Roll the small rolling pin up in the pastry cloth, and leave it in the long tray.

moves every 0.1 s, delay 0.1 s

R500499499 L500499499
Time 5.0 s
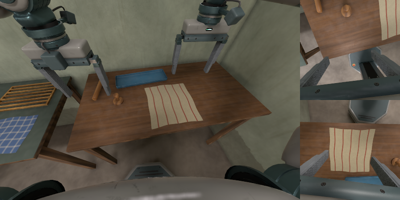C551 R542565341500600500400500494128e622509315 L445569313500600500600500506128e363516298

B500495496
B501484485
B502468470
B502454458
B501445450
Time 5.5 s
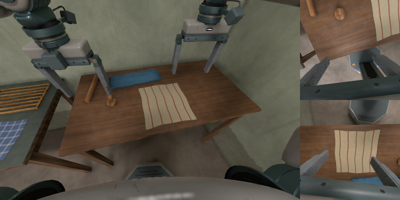C551 R543565341501600500400501494128e621509317 L446569313501600500600499506128e362516296

B501442448
B501446451
B501455459
B501470471
B501486486
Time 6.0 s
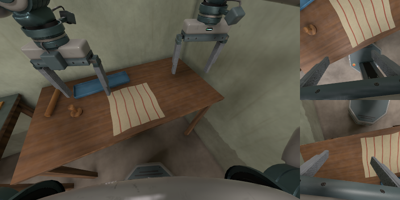C551 R541566341499600500400499494128e617509316 L444568313500600500600500506128e358516296

hold
hold
hold
hold
hold
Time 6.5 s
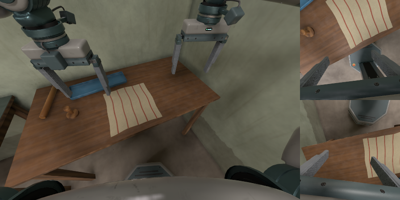C551 R542565341500600500400500494128e623509316 L445569313501600500600499506128e364516298

hold
hold
hold
hold
hold
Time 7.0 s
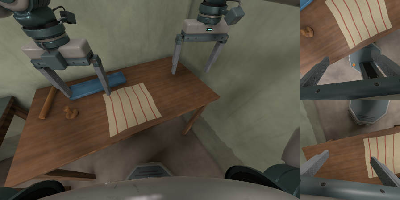C551 R542565341500600500400500494128e622509315 L445569313500600500600500506128e363516298

hold
R498503504500503500496 L493502501
R495508510500506500486 L484506504500499501491
R490517521500512500500 L469513508
R486524531500517500489 L456519513500498502493
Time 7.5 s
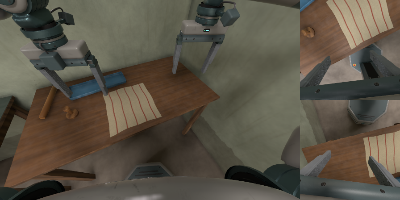C551 R540567343500600500400500498114e621510316 L442570314500600500600500507119e361517297

R483530539500522500500 L445523515500497502500e467530468
R481533543501524500488 L439525517500497502493e468530464
R481535544501525500500 L437526518500497502500e470528462
R480535544501525500489 L436527518500497503493
R481536545501525500500e468514523 L436527518500497503500
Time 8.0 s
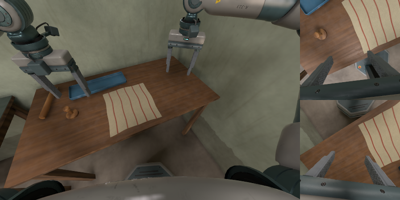C551 R534580360500600499404500529080e613514324 L420580321498600499599502510097e349528284

R481535546501525500489 L436527518500496503492
R481536546501525500500 L436526519500496503500
R481535546502525500488 L436526519500497504493
R481536546502525500500 L436526519501497504500
R481535545502525500489 L437526519501497504493
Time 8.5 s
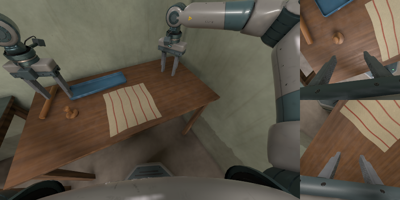C551 R526595379500600499420501561057e599521334 L393591329495600498599506515082e341539270

R481535545501525500500 L437526519501497503500e493511482
R481535545501525500490 L437526519500497503493e495510487
R482534544501525500500 L437526519500497503500e496507489
R483532541502523500496 L437526519501497504492
R487525533502519501500 L437526519501497504500
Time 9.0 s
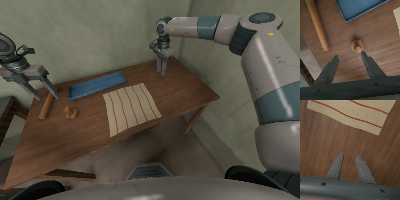C551 R518610397501600498447502585032e583531341 L367603337492600497598509519060e337544262

R491518523502513501500 L437525519501497504494
R496509513 L439524519501497503500
R498504506501503500500 L444522518501497503497
L455518515
L468513511501499503500
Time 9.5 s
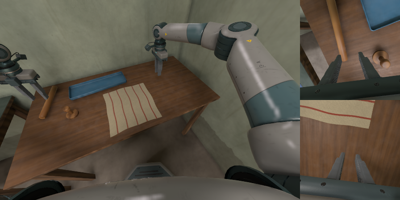C551 R514616405500600500460501592032e573537344 L342613344488599496596512523051e337547262

L483507506501499502500
L493502503
hold
hold
hold
hold
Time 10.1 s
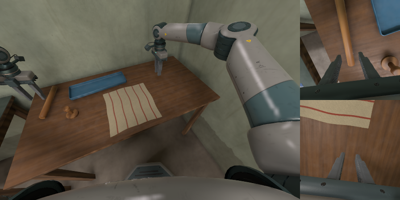C551 R514616406500600500460500592032e573537344 L335616347487599496596514525051e338548264

hold
R502498498 L502497499
L503497499
hold
hold
L501498499
R501499498
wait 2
L499502503
L495508510
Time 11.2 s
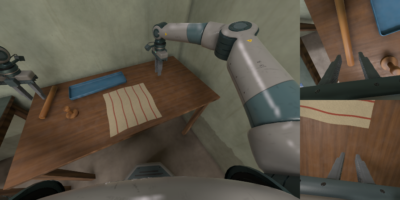C551 R515616405500600500460500592032e573537344 L335616347487599497596514525051e338548264

L489519521500499500500
L484528530500498500500
L482535533
L482538530500498501500e517511538
L486538521
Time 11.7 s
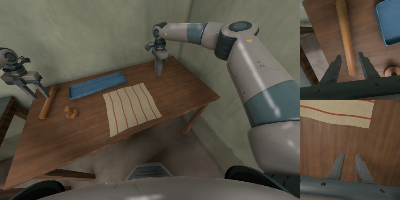C551 R515616405500600500460500592032e573537344 L331624355487599496596513526051e341551273

L490535511
L494528504
L496520499
L499511499
hold
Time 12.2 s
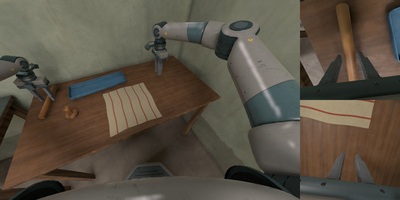C551 R515615405500600500460500592032e574536344 L326638361487599495595514527051e345554280

hold
L501499499501500500467
R501499499
hold
L501498499500500500500
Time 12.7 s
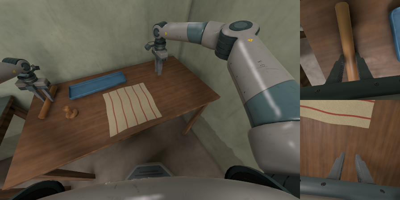C551 R515615405500600500460500592032e573536344 L326639361487599496595514527032e345555280

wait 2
L502490499500499500500
L502480499500498500500
L503463500500497500500
L505448500501495500500
L508438500501493500500
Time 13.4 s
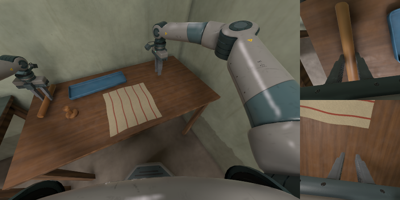C551 R515615405500600500460500592032e574536344 L326634361487599496595514529032e345553279

L513436500501491500500
L524446501500488500500
L538460503501485499500
L553476505501481499500
L564488506502478499500
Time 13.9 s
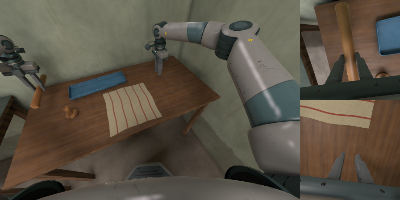C551 R515615405500600500460500592032e573536344 L333612362488599496590513542032e344546279

L571495506502476499500e510496519
L573498506502476499500
L574498506502476498500
L574499506502476498500
L574499507502476498500
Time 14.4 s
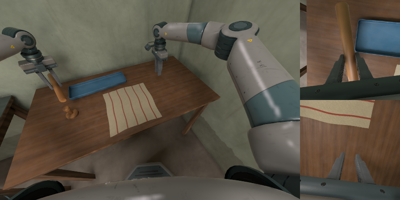C551 R515615405500600500460500592032e573536344 L360610365490599495571511569032e347544284

L574499507502475498500
L574498507502475498500
L574498507502475498500e523498531
L574498507502476499500
L574498507502476499500
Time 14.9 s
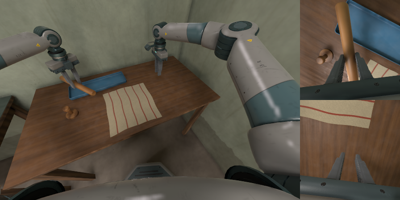C551 R515615405500600500460500592032e573536344 L390610368494600495543507590032e354545295

L574499507502476499500
L574499507502475498500
L573498507502475498500
L573498507502475498500e538500534
L572500507503476499500e540498533
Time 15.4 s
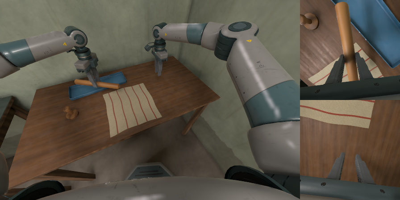C551 R514616405500600500460500592032e573537344 L420611371497600496509504600032e367545309

L569504507503477499500
L562516506502478499500
L552528505502480499500
L540543503502482499500
L531549502502485499500
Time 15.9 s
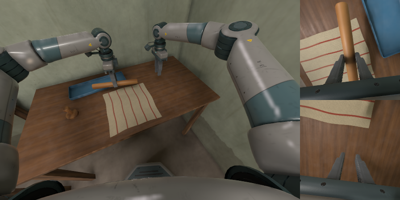C551 R514616405500600500460500592032e573536344 L447615374499600498476502597032e382546321

L522544501502489499500
L515533500501492499500
L509518500
hold
hold
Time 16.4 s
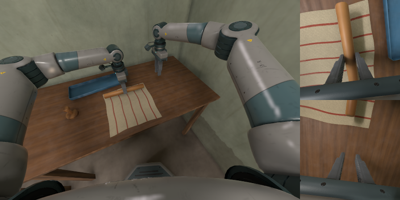C551 R514616405500600500460500592032e573536343 L456631375500600499461501592032e388555324

hold
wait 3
L499499498
hold
hold
hold
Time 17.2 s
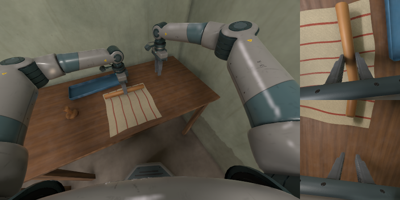C551 R514616405500600500460500592032e573536343 L456632375500600500461500592032e388556324

hold
L500502499
L501506500
L501513501
L502517501501500501500
L501516501
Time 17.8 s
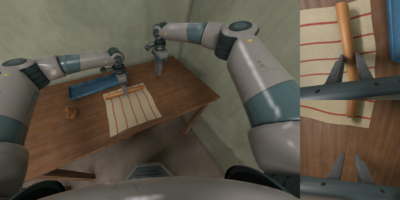C551 R514616405500600500460500592032e573536344 L456635375500600499461501592032e388557324

L501513501
L501507500
hold
hold
hold
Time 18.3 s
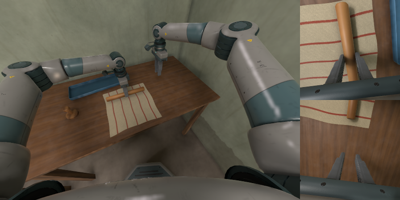C551 R514616405500600500460500592032e573536343 L456640376500600500461499592032e389560325

L498493498500499500519
R500499499 L495486497
R496499498 L488476496
R489499497 L481471496
R477501496 L472473498
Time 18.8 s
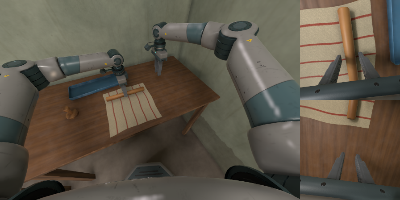C551 R514616405500600500460500592032e572536343 L454635375500600501460499592051e387558324

R464502495 L465478501
R451503494 L460487505e481492488
R443505493 L457494507499500500495e482495488
R442510492501501501500 L457498507e482498487
R446517491 L458502504500500501487e481499486
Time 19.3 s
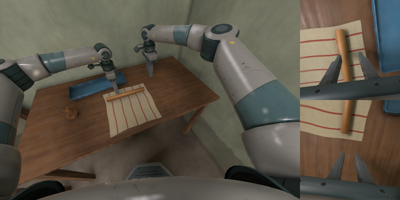C551 R497618403500600499460501592032e560539345 L439629377500600500460500592046e379554319

R455524491 L463503499e482503486
R465530491 L469503495501500501495e483503486
R477529492 L477503493500500500500e486503488
R486524493 L485503494
R493515495 L492502496
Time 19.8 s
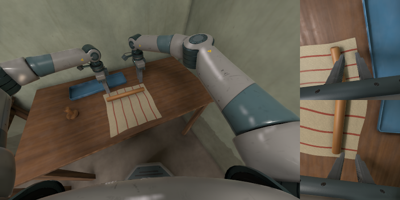C551 R480629400500600500461500592032e545546344 L426631377500600501460500592032e371555312

hold
R501501499500500500500
hold
hold
hold
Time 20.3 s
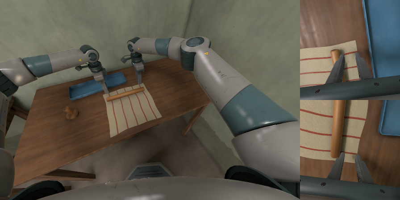C551 R479631400500600500461500592032e543548344 L424631376500600500460500592032e369554311

R500503499 L500503499
R500511499 L499511501
R500521500 L499522502
R500531499 L499532501
R500530499 L500531500
R501521499 L501522499
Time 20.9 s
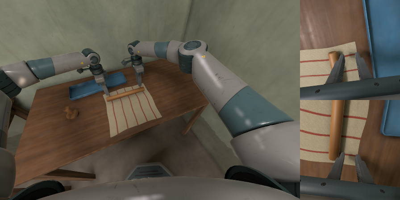C551 R479637400500600500461500592032e541552344 L423637377500600500460500592032e370558312

R501510499 L502511500
L502505499
R501502498 L501504499
R501502499
R501503499
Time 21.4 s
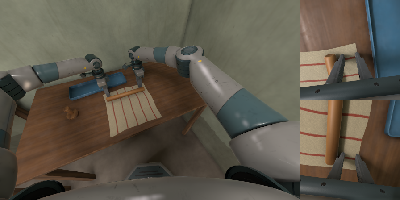C551 R479643400500600500461500592032e540556344 L423643377500600500460500592032e370561312

hold
hold
R501502500500500500490 L500504499500500500490
R500502502500500500490 L500503501500500500490
R499502503500500500493 L499502503500500500490
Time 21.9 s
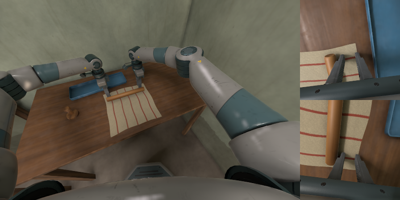C551 R479643401500600500461500592022e540556344 L423643377500600500460500592027e370561312

R499502504 L498502504
R499502504500500500494 L498502504500500501491
R499502504 L498502504
R499502504500500500495 L498502504
R498502504 L497502505500500500500
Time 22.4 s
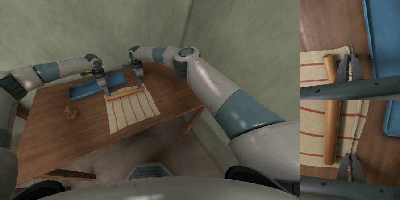C551 R478643402500600500461500592008e537557343 L423643379500600500460500592008e371561313

R499502504 L498502504
hold
hold
L500502500
hold
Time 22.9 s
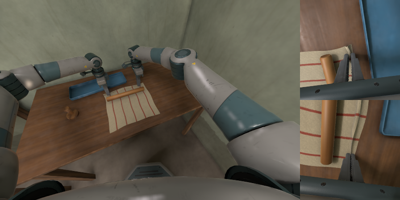C551 R477643404500600500461500592002e534558343 L422643381500600500460500592008e372561313

hold
R501497499501500500500 L500497499501500501500
R501490498502499501500 L500491499502500501500
R502480496505499502500 L501481496505500503500
R504471492508499504500 L504472492508501504500
R507469485512500505500 L507470485511500505500
R509473479514500506500 L510473480513500506500
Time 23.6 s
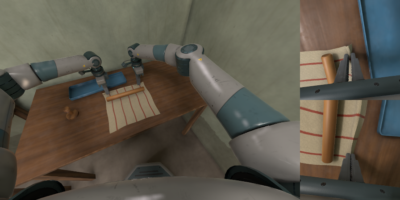C551 R478639403498600505460495592002e542552343 L422639379497600505460495592008e370558311

R511481474516500507500 L511482475516500507500
R513489470517500508500 L513489472518500508500
R514498467517500509500 L514498469518500508500
R514505465517500509500 L516504467518500508500
R513510466516499508500 L515509468517500507500
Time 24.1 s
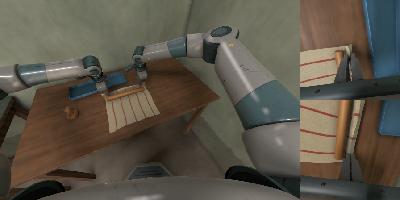C551 R482632394489595528462470588002e564540345 L426632370488595527462470588008e364555306

R512514468515499507500 L514513470516500506500
R510513474512499506500 L512513475512500505500
R508511480509500505500 L509511481509500504500
R506506488 L506506488505500503500
R503503493503500502518 L504502494503500502512
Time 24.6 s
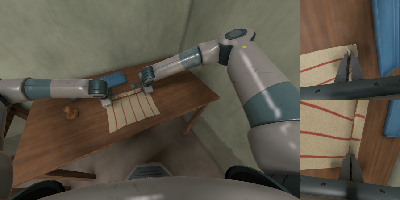C551 R486636382480586547465449579002e576542344 L431637359480586546466449579008e365562306

R502497496 L502498496
R502492495500500500518 L502493495500500500514
R502485493500502501500 L502485492498500499500
R501480492499504504504 L500477490496500498504
R498479494499507508500 L496471489492500497500e488474493
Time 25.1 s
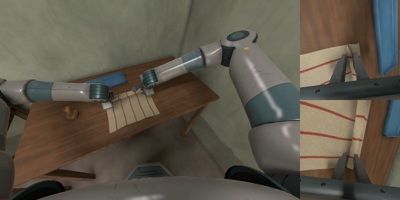C551 R487635379479585549467447578022e579543343 L432636356479585548466447578022e365563307

R494480499499510512506e510502498 L490466490488500495508e484470487
R490483504499513515500 L485465488484500493500
R488484507499515517505 L480466485481500492517
R486485507499516518500 L477473477480500491500
R486486508499517519510 L475480468479500491518
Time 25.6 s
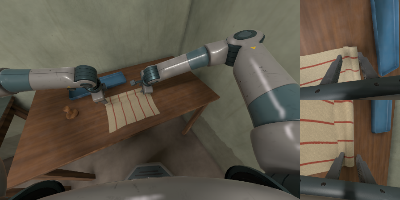C551 R484627380473582551487444582037e582543343 L428622352485593533463464586051e358551301

R485488508499517519500 L475488460480500491500
R483491507499517519514 L475493457481500492506
R480495507499516519500 L479497462484500493500
R478499506499516519515e489531501 L484498470488500495500
R476503506499516519500 L491499482e493498488
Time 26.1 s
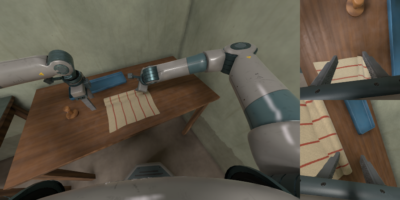C551 R477623383465574557522447582061e584553343 L417617338497600506461493592075e348548287

R475504505499517519514 L496499491496500499500
R475504505499517519500
R475504505499517518514
R475504505499516518500
R476504505500516519510
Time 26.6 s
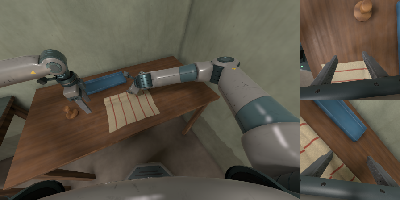C551 R467625386461566564553459574104e577567343 L415617333500600499461500592075e346547283

R478506503500516519500
R481507501500517519506e478531494
R482508497499516518500e473490505
R485508495499514516500e463447514
R488508495499513515506e450418516
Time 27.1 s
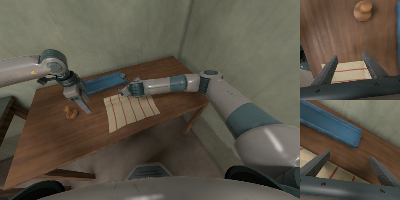C551 R458628387461557573578478559120e568580341 L415617333500600499461500592075e346547283

R492509496499514515500e440415510
R495509497499514514500e440431503
R497507498499511512500e451457498
R498504498499508508500e469479497
R499500499499505505500e485491498
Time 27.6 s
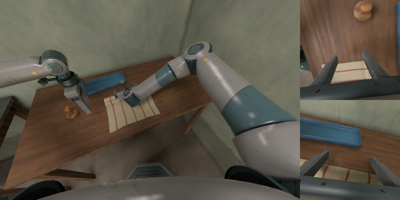C551 R453632386464549579590496544126e547551345 L415617333500600499461500592075e347547284

R500500498
hold
hold
L501499499
hold
R500501502
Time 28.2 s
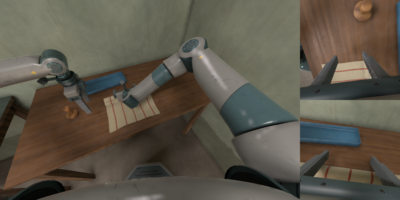C551 R453632385465548580592500540126e543549344 L415617333500600499461500592075e347547284

R495509511e492504498
R492517518e485506497
R493520515e478500496
R499517505e479495496
R505508490e485488497 Le501499501
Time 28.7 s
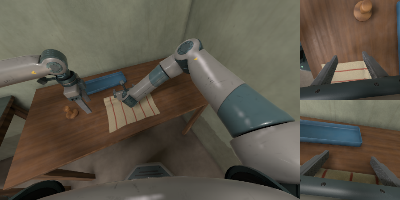C551 R450638390465548580592500540126e539550344 L415617333500600499461500592075e347547284

R511499480e492486498
R515493468499500499500e498484499
R518490461e499485499
R519488457e503487500
R520487456500500500500e503490500
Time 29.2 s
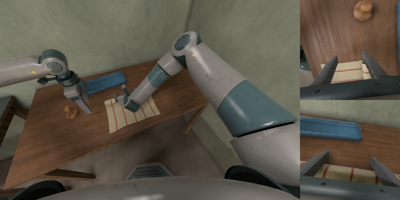C551 R455637380465549580592500540126e536544343 L415617333500600499461500592075e347547284

R519487458e502491500
R518488462e499494499
R514491469
R510491479
R503487493
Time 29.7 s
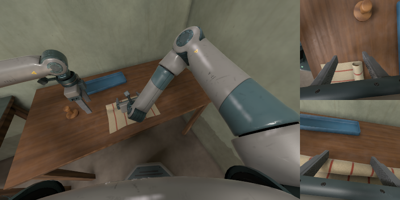C551 R462633365465549580592500540126e537541343 L415617333500600499461500592075e347547284

R499485504
R498488506
hold
R500497500
hold
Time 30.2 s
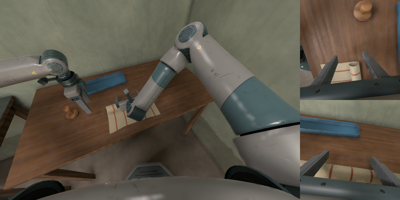C551 R461629365465549580592500540126e538538343 L415617333500600499461500592075e347547284

hold
hold
R497507508e498506500
R493515517e495510500
R490521524e494516500
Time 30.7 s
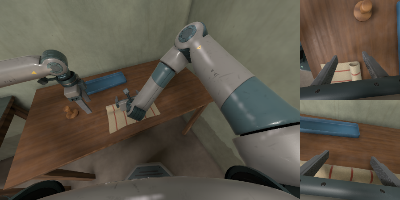C551 R461630366465549580592500540126e538538343 L415617333500600500461500592075e347547284

R490522524e487510498
R494521516e479502495
R499518505e475496493
R504510491e480495494
R509501480e491495497
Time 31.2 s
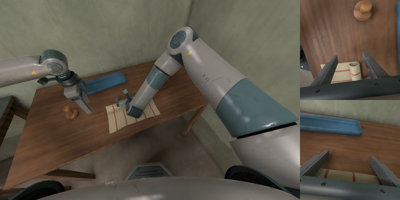C551 R458639373465549580592500540126e532540342 L415617333500600499461500592075e347547284

R514492469e496495498
R519489461e502499500
R521487456e504502501
R521487454
R520488455
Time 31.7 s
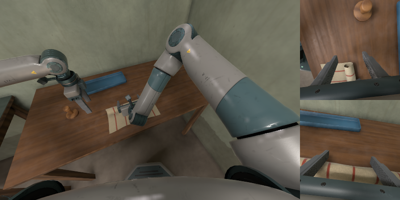C551 R464636360465549580592500540126e530538341 L415617333500600499461500592075e347547284

R519488457e504513502
R516490465
R512491475
R505488490
R499485501
